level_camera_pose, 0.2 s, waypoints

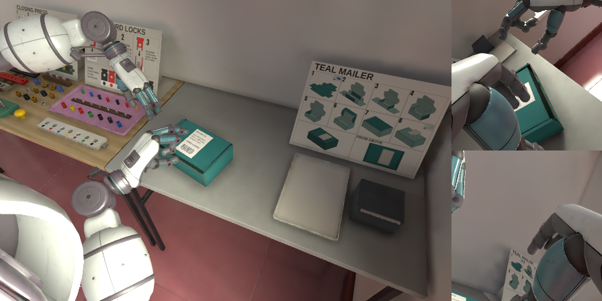R -154 554 517, 65 50 58, 39 -87 31, 50, tips 21 10 153, 21 105 155, 9 55 93. L -292 551 686, 1 100 0, -79 1 61, 73, tips 21 -12 154, 30 -105 155, 6 -104 155. Base. Camera 1548, -2 74 67, 100 3 0
R462639379565550558539413531050t500500500i500500500m500500500 L427638422501600500421501561073t500500500i500500500m500500500 B500500500

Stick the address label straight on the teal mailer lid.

L426637422500600499421500561074t500501500i500499500
